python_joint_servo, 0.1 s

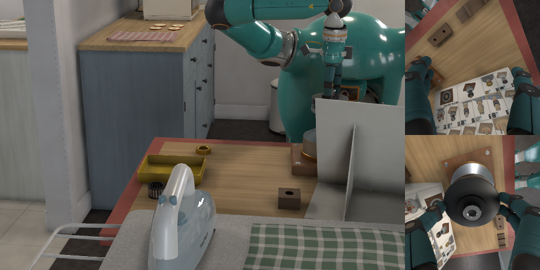R joints -37 144 95 110 119 -94 -88, 406 -149 192, 0 0 -100, -93 36 0, 84, tips 0 -52 146, 12 48 146, -12 49 146. L joints 142 69 -84 101 -62 97 106, 479 151 223, 0 0 -100, 75 67 0, 126, tips 0 75 145, 12 -74 147, -12 -74 147. Torso joints 353. Camera 1777 -532 610, -93 4 -35, 4 100 0
right.servo_j([-0.642, 2.512, 1.661, 1.921, 2.075, -1.634, -1.540])
right.gripper.move(0.084)
right.move_thumb(0.000, -0.052, 0.146)
right.move_index(0.012, 0.048, 0.146)
right.move_middle(-0.012, 0.049, 0.146)
left.servo_j([2.484, 1.202, -1.473, 1.764, -1.090, 1.694, 1.844])
left.gripper.move(0.126)
left.move_thumb(0.000, 0.075, 0.145)
left.move_index(0.012, -0.074, 0.147)
left.move_middle(-0.012, -0.074, 0.147)
torso.move(0.353)

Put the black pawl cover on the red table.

right.servo_j([-0.642, 2.515, 1.674, 1.911, 2.080, -1.648, -1.540])
right.gripper.move(0.069)
right.move_thumb(0.000, -0.034, 0.145)
right.move_index(0.012, 0.034, 0.146)
right.move_middle(-0.012, 0.035, 0.146)
left.servo_j([2.483, 1.203, -1.473, 1.765, -1.091, 1.693, 1.844])
